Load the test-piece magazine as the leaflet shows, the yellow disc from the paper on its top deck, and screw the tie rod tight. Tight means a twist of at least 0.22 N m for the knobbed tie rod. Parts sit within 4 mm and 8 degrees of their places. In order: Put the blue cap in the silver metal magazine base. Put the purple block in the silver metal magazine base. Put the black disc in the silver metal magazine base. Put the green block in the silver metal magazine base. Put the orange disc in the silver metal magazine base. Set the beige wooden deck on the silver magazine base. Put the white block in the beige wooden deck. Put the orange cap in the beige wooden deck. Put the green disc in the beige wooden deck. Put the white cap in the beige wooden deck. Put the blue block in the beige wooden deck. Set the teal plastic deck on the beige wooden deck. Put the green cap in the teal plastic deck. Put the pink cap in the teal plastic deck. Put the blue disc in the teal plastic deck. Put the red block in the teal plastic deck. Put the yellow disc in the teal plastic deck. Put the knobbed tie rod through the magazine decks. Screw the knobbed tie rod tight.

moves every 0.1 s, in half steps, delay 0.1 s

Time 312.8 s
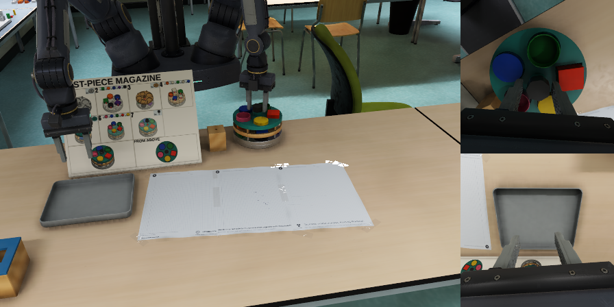C532 R395644468500600500403500475055e383535529 L516657562500600500593500463045e507521567

hold
L500500502500502500496
hold
L500498502500500500500
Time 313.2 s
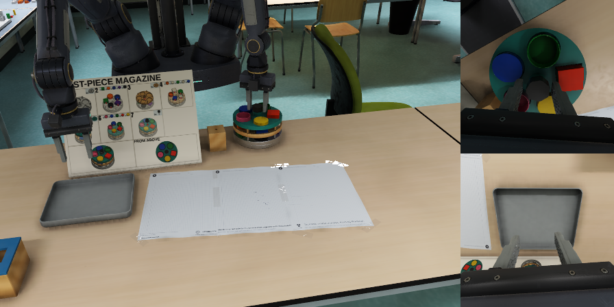C532 R395644468500600500403500475055e383535529 L517657563500600500593500463045e507521567

hold
hold
L500500502500500500496
hold
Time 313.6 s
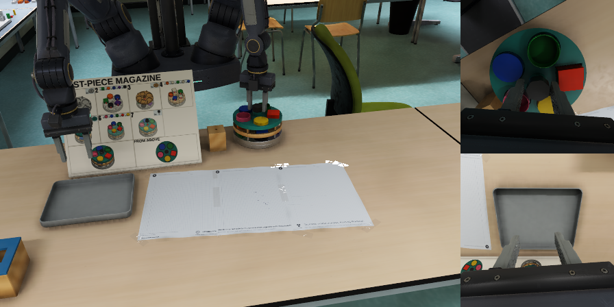C532 R395644468500600500403500475055e383535529 L517657562500600500593500463037e507521567

L500500502500500500496
hold
L497500504500500500496
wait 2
L497500504500502500500
L497500504500514500500
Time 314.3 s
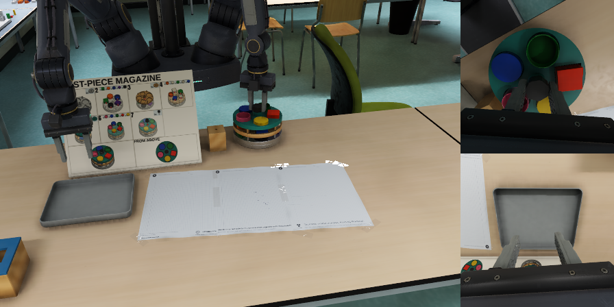C532 R395644468500600500403500475055e383535529 L517657562500600500593500464034e507521567

L497500504500532500500
L499500504500550500500
L500500502500564500500
L500500502500574500500
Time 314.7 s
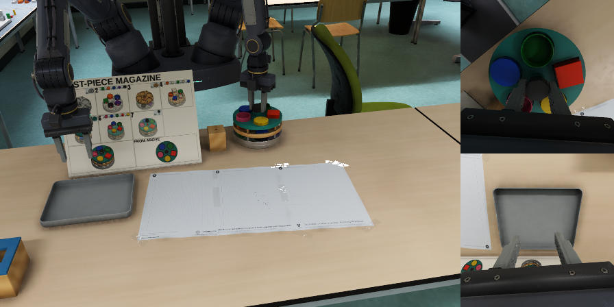C532 R395644468500600500403500475055e383535529 L517657562500600500584500445034e508521568

L498500502500580500500
L498500502500580500500
L498502502500580500500
L498502502500580500500
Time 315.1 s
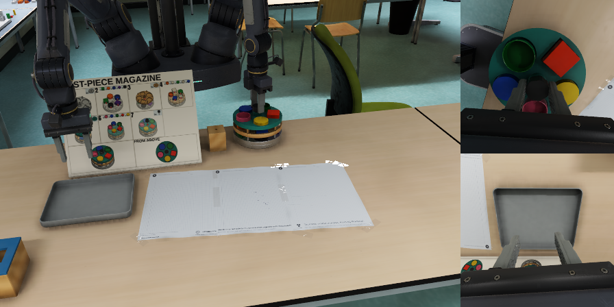C532 R395644468500600500403500475055e383535529 L517657563500600500541500409034e510521569

L498502502500580500500
L498502502500580500500
L498502502500578500500
L498502502500580500500
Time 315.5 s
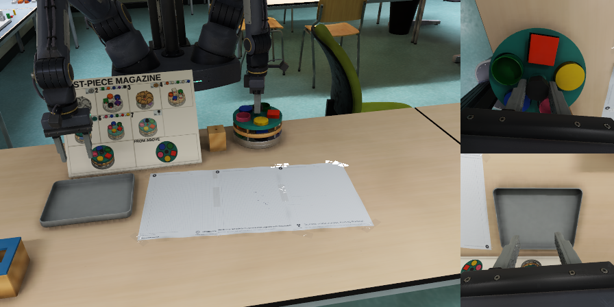C532 R395644468500600500403500475055e383535528 L517657563500600500483500401034e512521569

L498502502500578500500
L498502502502580500500
L498502502502580500500
L498502502500580500500
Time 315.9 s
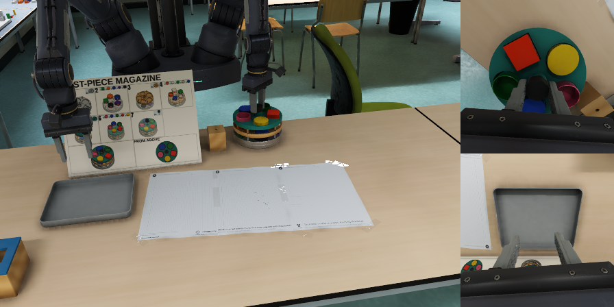C532 R395644468500600500403500475055e383535528 L517657563500600500431500427034e514521570

L498502500500580502500
L498502502500580500500
L498502502500580500500e519504506
L500500502500580500500
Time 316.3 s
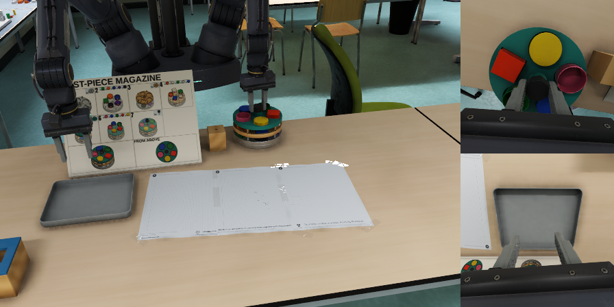C532 R395644468500600500403500475055e383535528 L517657563500600500402500478034e516521571

L500500502500578500500
L498500502500578500500
L498500502500578500500
L498500502500578500500
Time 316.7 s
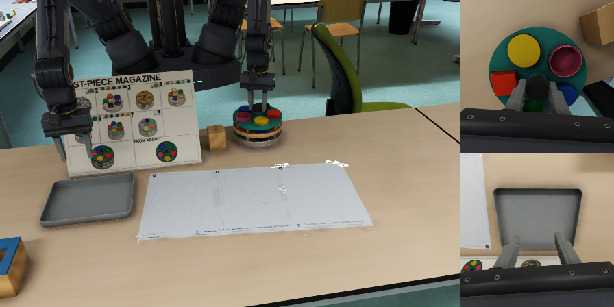C532 R395644468500600500403500475055e383535529 L517657563500600500407500537034e521521573

L498500502500580500500
L498500502500576500500
L496500501500570500500
L498500500500556500500
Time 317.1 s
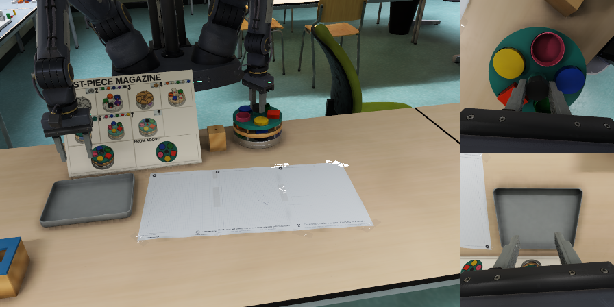C532 R395644468500600500403500475055e383535529 L517657562500600500442500582034e525522576

L498500500500540500500
L498500500500522500500
hold
hold
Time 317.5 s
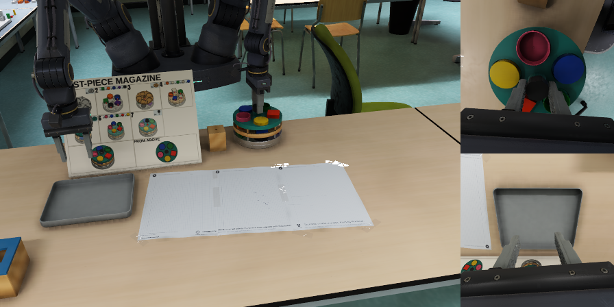C532 R395644468500600500403500475055e383535529 L517657562501600500470500595034e528522577

L498500500500512500500
L498500500500526500500
L498500500500538502500
L498500500500544502500
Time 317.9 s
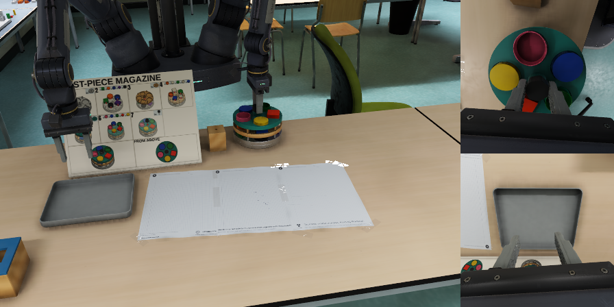C532 R395644468500600500403500475055e383535529 L517657562501600500480500598034e529523577

L498500500500546500500
L498500500500546500500
L498500500500546500500
L498500500500548500500
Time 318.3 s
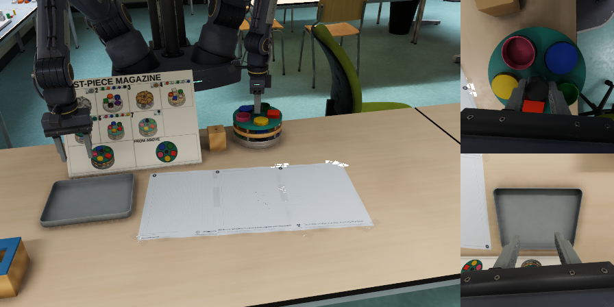C532 R395644468500600500403500475055e383535529 L517657562500600500514500599034e532524579

L498500502500548500500
L498500502500546500500
L498500502500548500500
L498500502500546500500
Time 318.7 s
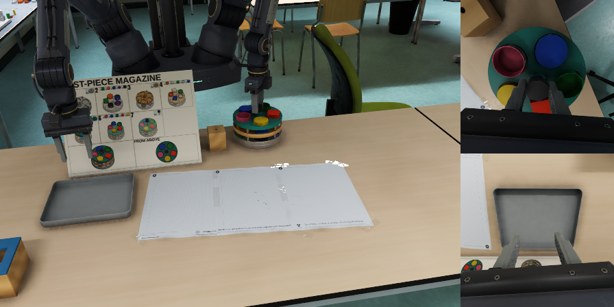C532 R395644468500600500403500475055e383535529 L517657562501600500548500588034e535524580

L498500502500540500500
L498500502500530500500
L498500502500518500500
hold
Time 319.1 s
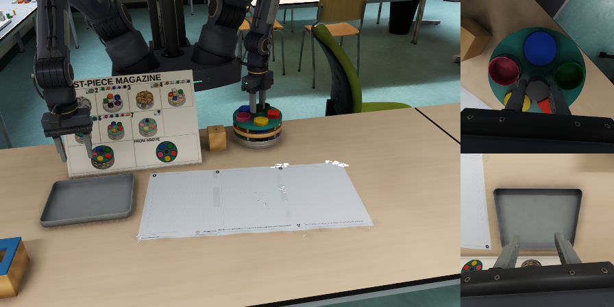C532 R395644468500600500403500475055e383535529 L517657562500600500571500570034e536525581

hold
L498500502500512500500
L498500502500526500500
L498500502500538500500
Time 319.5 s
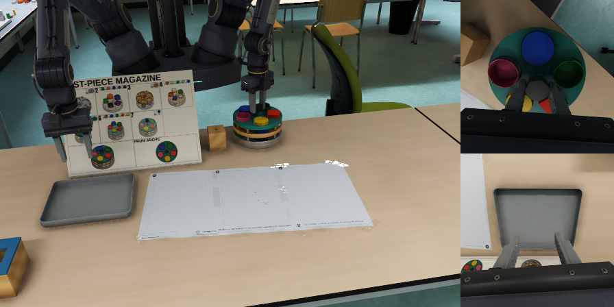C532 R395644468500600500403500475055e383535529 L517657562500600500576500565034e537525581

L498502502500542500500
L498502502500546500500
L498502502500548500500
L498502502500548500500
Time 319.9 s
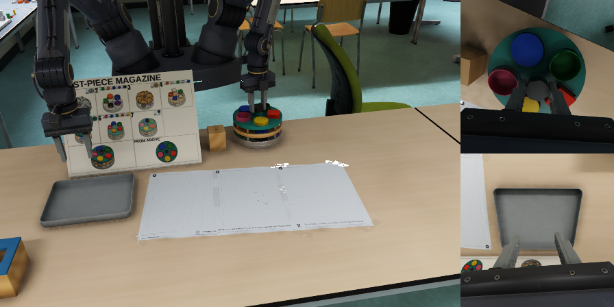C532 R395644468500600500403500475055e383535529 L517657562500600499592500539034e538526582

L498502502502546500500
L498502502502546500500
L498502502500546500500
L498502502500548500500
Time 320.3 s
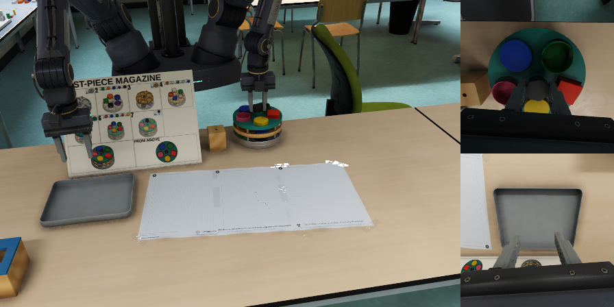C532 R395644468500600500403500475055e383535529 L517657562500600500600500504034e540527583

L498502502500546500500
L498500502500540500500
L498500502500532500500
L498500502500518500500
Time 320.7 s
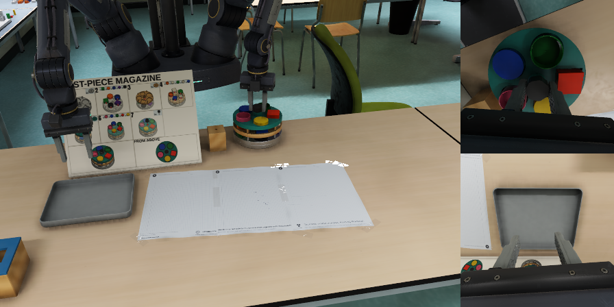C532 R395644468500600500403500475055e383535529 L517657562500600500596500471034e541527584

hold
hold
L498498502500498500514
L498496502500496500511
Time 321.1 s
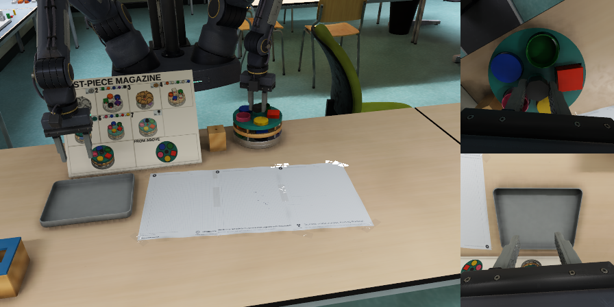C532 R395644468500600500403500475055e383535529 L517657562500600500593500463034e541527584

L498496502500484500500
L500496502500468500500
L502498502500448500500
L500500500500430500500
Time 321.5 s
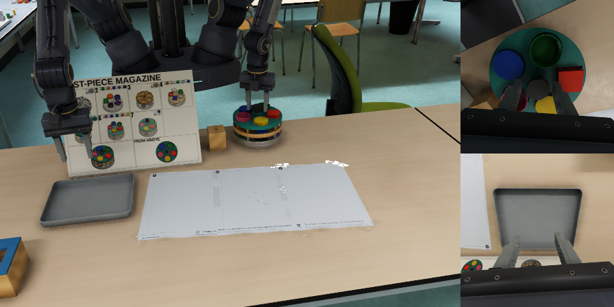C532 R395644468500600500403500475055e383535529 L517657562500600500597500474048e541527584

L500500502500414500500
L499500504500404500500
L499500504500396500500
L500500502500396500500
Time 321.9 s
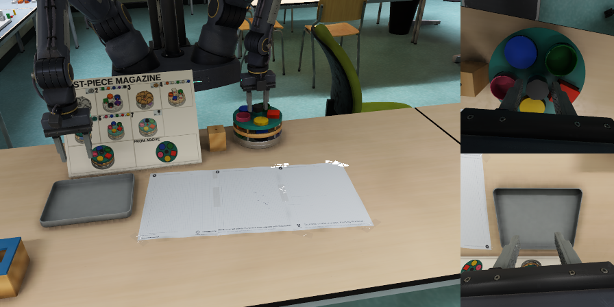C532 R395644468500600500403500475055e383535529 L517657562500600500594500533045e538526583

L500500502500398500500
L500500502500396500500
L500498502500396500500e480494488
L500498502500398500500
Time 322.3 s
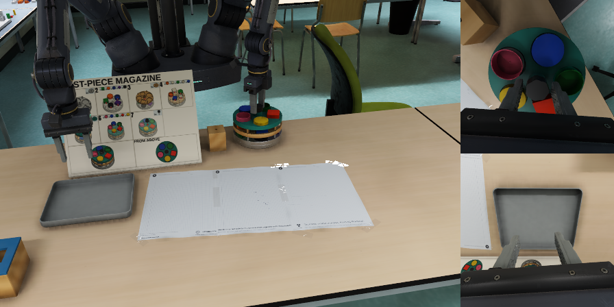C532 R395644468500600500403500475055e383535529 L517657562500600500544500590045e534524580

L500500502500398500500
L500502502500398498500
L500502502500398498500
L500500502500396500500
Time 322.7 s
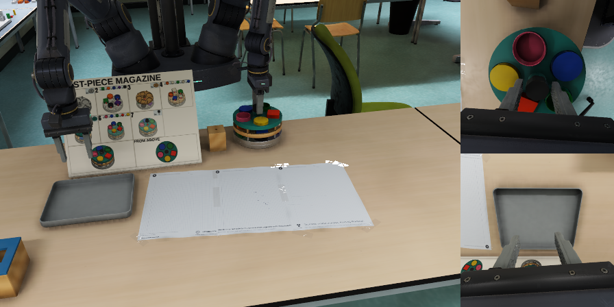C532 R395644468500600500403500475055e383535528 L517657562500600500470500596045e528522577

L500498502500396500500
L500500502500396500500
L500500502500396500500
L500500502500396500500
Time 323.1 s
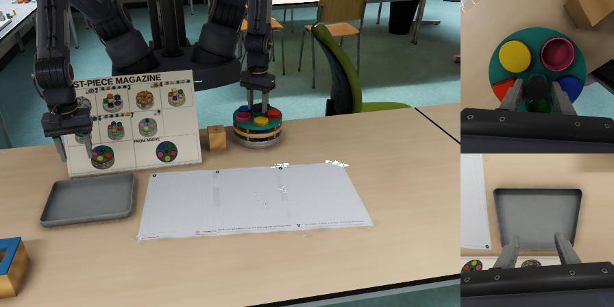C532 R395644468500600500403500475055e383535528 L517657562500600500412500548045e521521573

L502500502500398500500
L500500502500398500500
L500498502500400500500
L500498502500400500500
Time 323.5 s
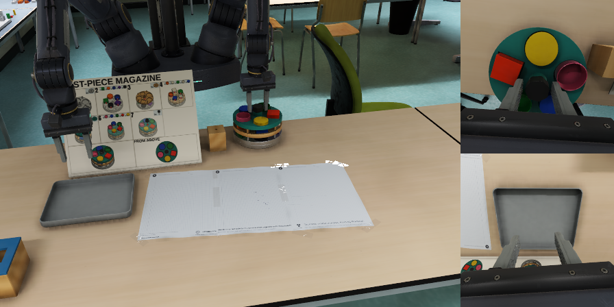C532 R395644468500600500403500475055e383535528 L517657563500600500404500472045e517521571

L500498502500398500500
L500498502500400500500
L500500502500398500500
L500500502498398500500
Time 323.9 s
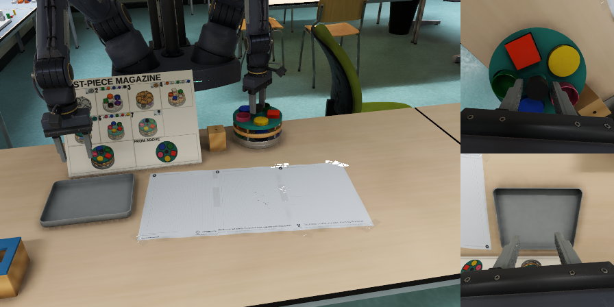C532 R395644468500600500403500475055e383535528 L517657563500600501449500414045e514521570

L500500502498410500500
L499498504500422500500
L500498502500442500500
L500498502500460500500
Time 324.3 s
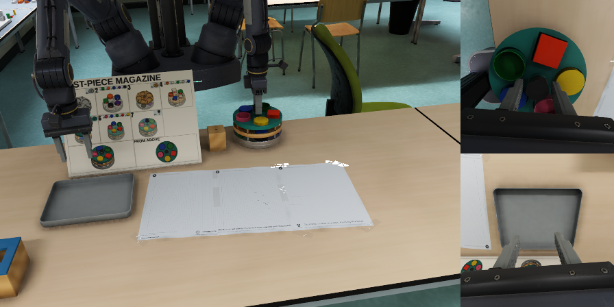C532 R395644468500600500403500475055e383535528 L517657563500600500515500401045e512521569

L500498502500478500500
hold
hold
L502500502500502500496
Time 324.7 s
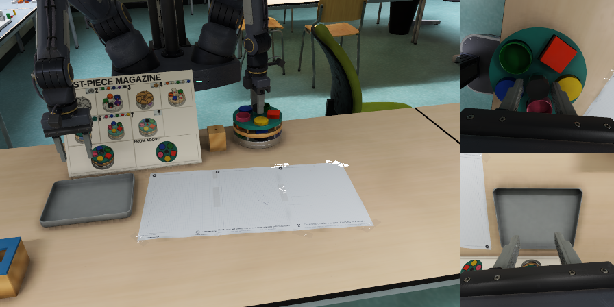C532 R395644468500600500403500475055e383535528 L517657563500600500534500406045e511521569

hold
hold
L500498500500500500506
L500498502500500500506
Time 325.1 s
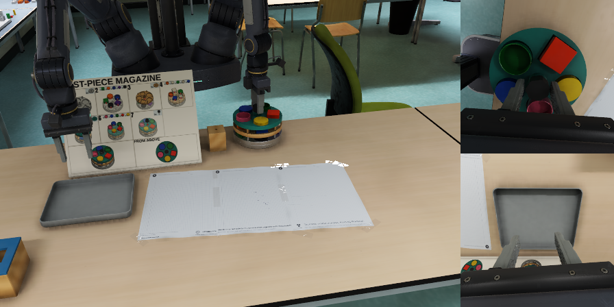C532 R395644468500600500403500475055e383535528 L517657563500600500533500406041e511521569

L500500502500500500506
L500500502500500500506
hold
L500500502500502500506
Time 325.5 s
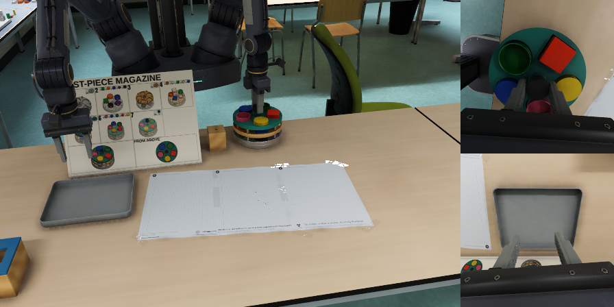C532 R395644468500600500403500475055e383535528 L517657563500600500533500406035e511521569

L500500502500514500500
L500502502500528500500
L500502502500538500500
L500502502500546500500
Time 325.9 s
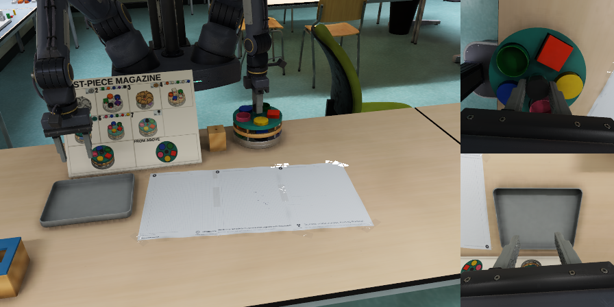C532 R395644468500600500403500475055e383535528 L517657563500600500524500403035e511521569

L500502502500548500500
L500502502500548500500
L500502502500550500500
L500502502500550500500
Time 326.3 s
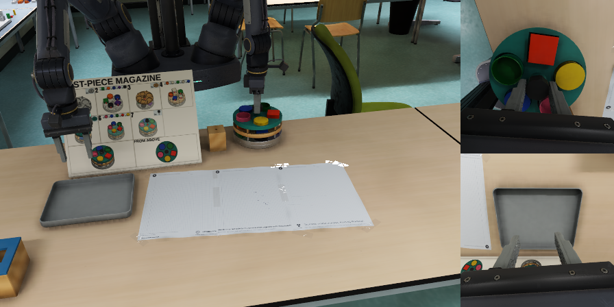C532 R395644468500600500403500475055e383535528 L517657563500600500485500401035e512521569

L500500502500550500500
L500500502500550500500
L500500500500550500500
L500500500500550500500
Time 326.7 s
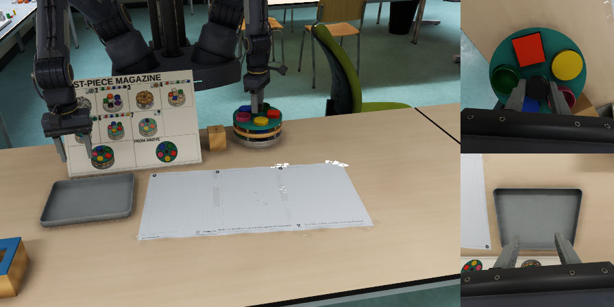C532 R395644468500600500403500475055e383535528 L517657563500600500451500413035e513521570

L500500500500550500500
L500500500500548500500
L498500500500544500500
L498500500500534500500
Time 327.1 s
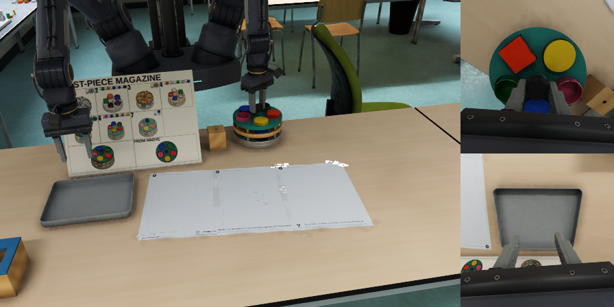C532 R395644468500600500403500475055e383535528 L517657563500600500426500433035e515521570

L498500500500520500500
hold
hold
L498500500500514500500
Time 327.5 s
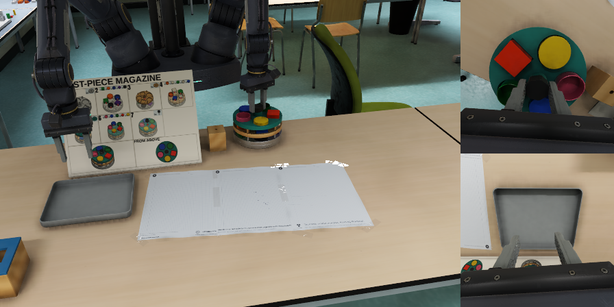C532 R395644468500600500403500475055e383535528 L517657563500600500416500446035e515521571

L498500498500528500500
L498502498500538500500
L498502498500544500500
L498502498500548500500
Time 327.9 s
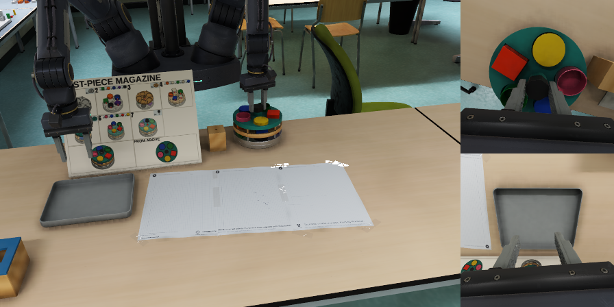C532 R395644468500600500403500475055e383535528 L517657563500600500406500466035e516521571

L498502498500550500500
L500502500500550500500
L500502500500550500500
L500502500500550500500e519504506
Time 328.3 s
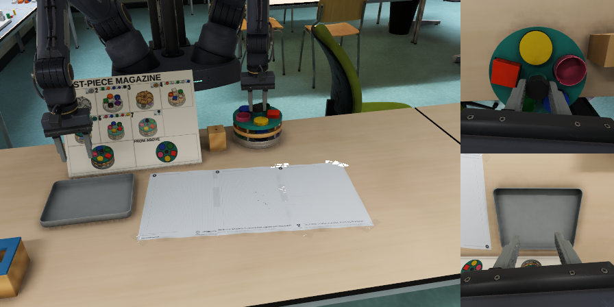C532 R395644468500600500403500475055e383535528 L517657563500600500400500502035e517521572

L500502500500548500500
L500502500500550500500
L498502500500550500500
L498500500500550502500
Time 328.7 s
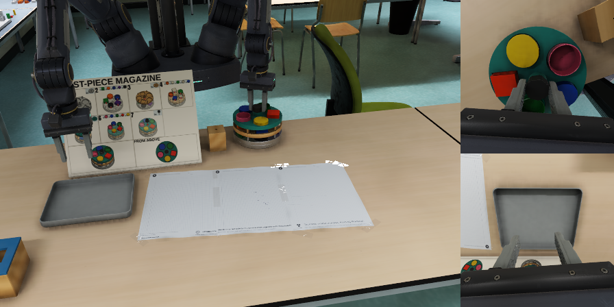C532 R395644468500600500403500475055e383535529 L517657563501600500407500538035e521521573

L498500500500548502500
L498500500500542500500
L498500500500534500500
L498500500500520502500
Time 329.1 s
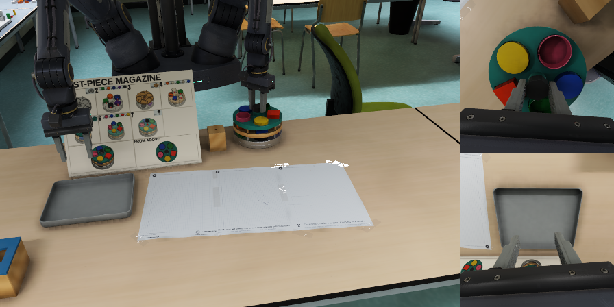C532 R395644468500600500403500475055e383535529 L517657563501600501425500566035e523521575

hold
hold
L498500502500514500500
L498500502500528500500
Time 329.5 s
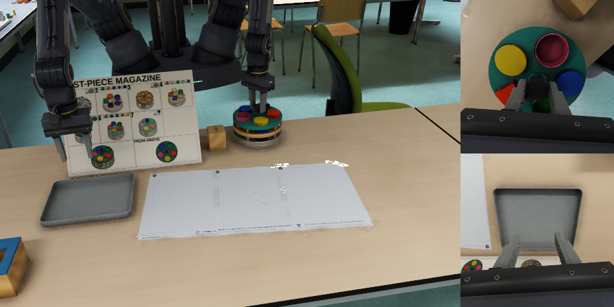C532 R395644468500600500403500475055e383535529 L517657563500600500429500571035e524522575

L498500500500540500500
L500500500500546502500
L500500500500548502500
L500500502500548500500
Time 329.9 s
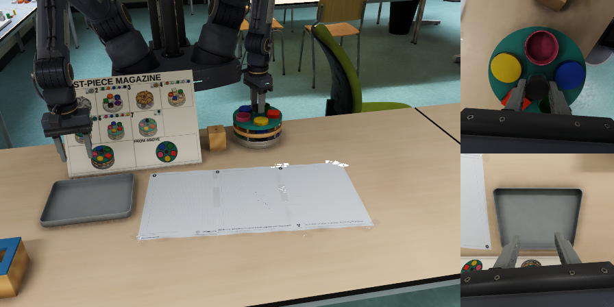C532 R395644468500600500403500475055e383535529 L517657562500600500454500589035e527522576

L500500502500550500500
L498500502500548500500
L498500502500550500500
L498500502500548500500
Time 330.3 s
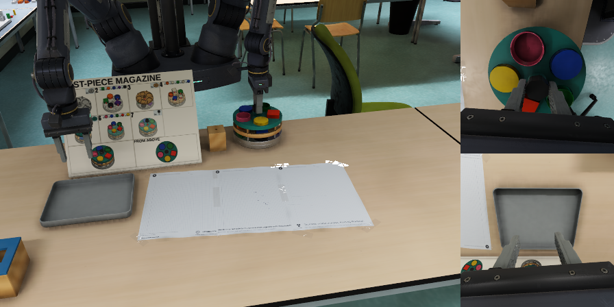C532 R395644468500600500403500475055e383535529 L517657562500600500489500599035e530523578

L498502502500548500500
L498502500500550500500
L498502500500550502500
L498500502500548502500
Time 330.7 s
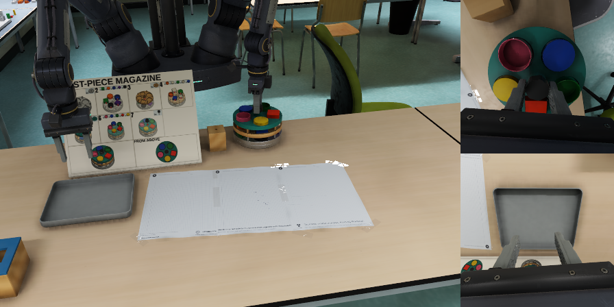C532 R395644468500600500403500475055e383535529 L517657562500600500525500597035e533524579

L498500502500542500500
L498500502500534500500
L498500502500520500500
hold
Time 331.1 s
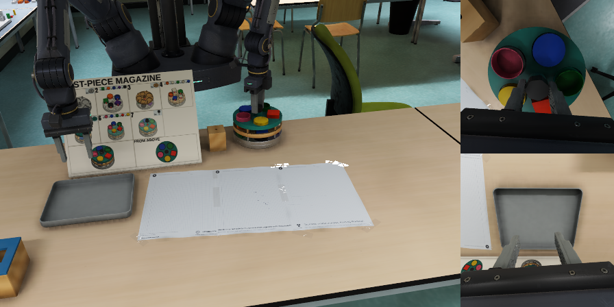C532 R395644468500600500403500475055e383535529 L517657562500600500550500587035e535525581

hold
L498500502500512500500
L498500502500528500500
L498500502500540500500
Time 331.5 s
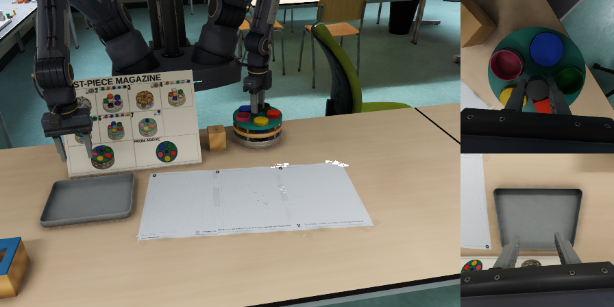C532 R395644468500600500403500475055e383535529 L517657562500600500558500581035e536525581

L496500501500546500500
L496500501500550500500
L495500503500552500500
L495500503500552500500
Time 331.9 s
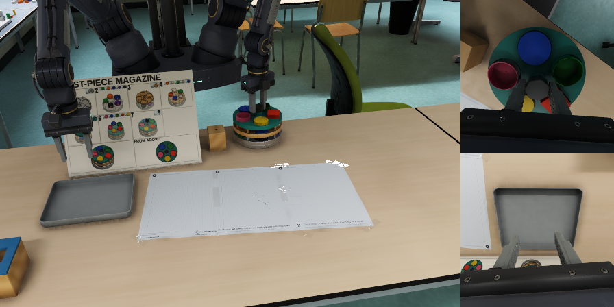C532 R395644468500600500403500475055e383535529 L517657562500600500582500557035e538526582

L497500504500552500500
L497500504500550502500
L498500502500552500500
L498500502500550500500
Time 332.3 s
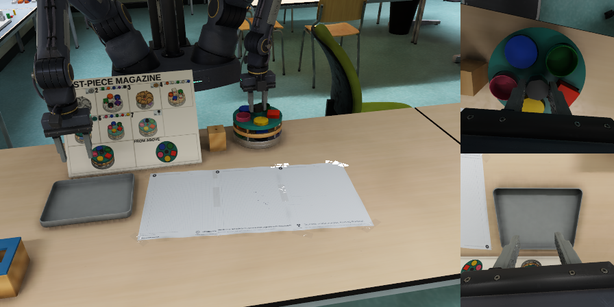C532 R395644468500600500403500475055e383535529 L517657562500600500598500522035e539526583

L498500502500550502500
L498500502500550500500
L499500504500550500500
L500500502500544500500
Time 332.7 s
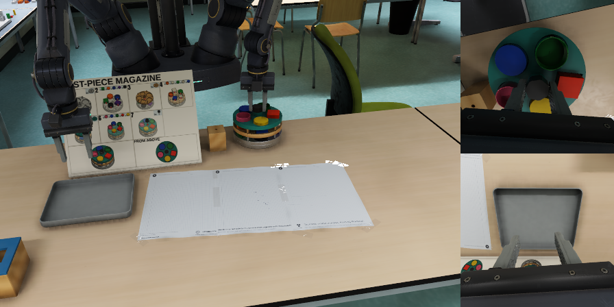C532 R395644468500600500403500475055e383535529 L517657562500600500599500484035e541527583

L500500502500534500500
L500500502500522500500
hold
hold
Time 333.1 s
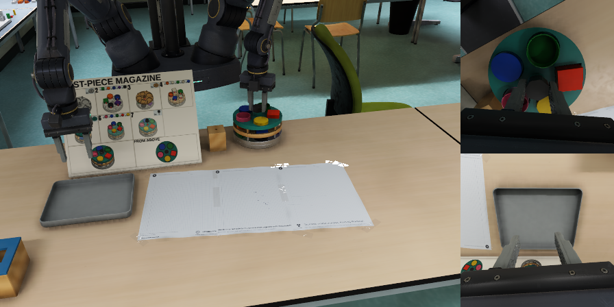C532 R395644468500600500403500475055e383535529 L517657562500600500593500464035e542527584

L499498504500500500514
L499498504500498500510
L499498504500484500500
L499498504500468500500
L500498502500448500500
